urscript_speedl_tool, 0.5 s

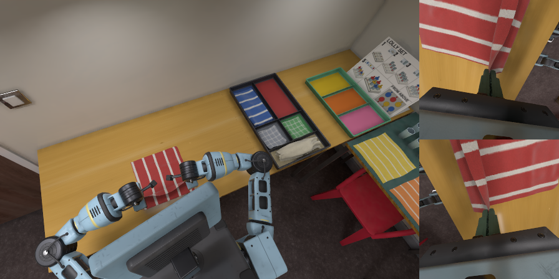R -60 1035 316, -5 99 13, -40 -14 91, 2. L -274 1033 221, -5 99 13, 40 14 -90, 2. Base. Camera 1943, 4 89 46, 100 -4 0

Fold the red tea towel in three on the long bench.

speedl(in_tool([0.000, 0.000, 0.000, 0.00, 0.00, 0.00]), a=5) # right
rq_move(255) # right
speedl(in_tool([0.000, 0.000, 0.000, -0.01, 0.00, 0.00]), a=5) # left
rq_move(255) # left
set_base([0.071, 0.000, 0.000])
